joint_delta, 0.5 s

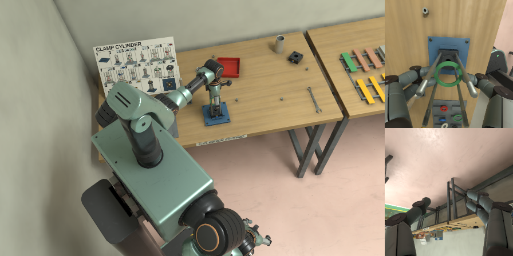R joints -46 -1 122 9 -46 -108, 284 -208 946, 51 12 -85, -23 97 0, 70, tips 0 -44 145, 12 43 147, -12 43 147. L joints 33 15 53 13 -87 50, 574 379 967, 0 0 -100, -51 -86 0, 44, tips 0 31 130, 12 -30 131, -12 -30 131. Torso joints 943. Base. Camera -69 -425 2317, 28 47 -84, 77 -63 -9

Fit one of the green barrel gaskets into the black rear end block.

R500500500500500500499t500501500i500500500m500500500 L502498488498511499485t500495499i500504499m500504499 B500500500
